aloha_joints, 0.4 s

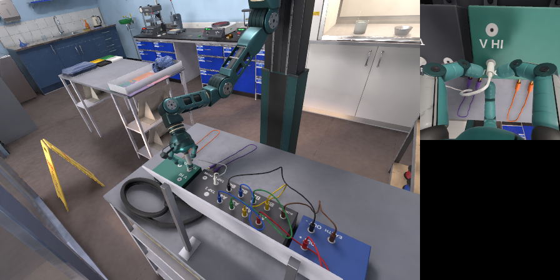R joints 2 48 51 40 -88 109, 641 60 908, -1 4 -100, -30 -95 -3, 25, tips 0 -20 136, 18 10 136, -18 10 137. Torso joints 694. Base. Camera 939 643 1503, -47 -64 -60, -74 66 -12
[0.029, 0.842, 0.898, 0.701, -1.532, 1.904, 0.17, 0.000, -0.020, 0.136, 0.018, 0.010, 0.136, -0.018, 0.010, 0.137, 0.694, 0.000, 0.000, 0.000]

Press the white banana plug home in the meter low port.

[0.029, 0.838, 0.857, 0.702, -1.493, 1.873, 0.16, 0.000, -0.021, 0.136, 0.019, 0.010, 0.136, -0.019, 0.011, 0.136, 0.694, 0.000, 0.000, 0.000]
